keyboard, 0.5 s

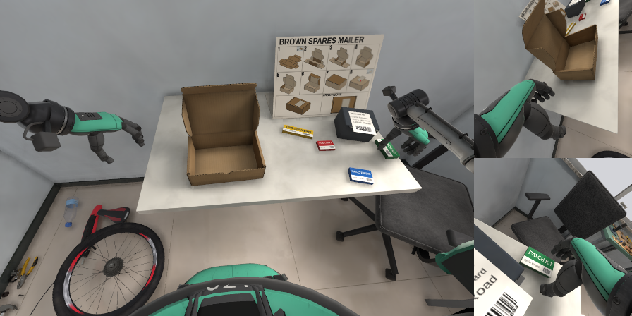R 563 491 416, 2 100 0, 100 -2 -1, 70, tips 15 4 124, 21 90 126, 4 89 125, -12 90 122, -27 91 109. L -301 384 309, 0 100 0, -68 0 -73, 70, tips 15 -4 124, 21 -90 125, 4 -89 125, -13 -90 122, -27 -90 109. Base. Head -5 48. Camera 535, 1 80 59, 100 -1 0

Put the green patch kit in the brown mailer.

R> d6 f5 w8 e2 L> x1
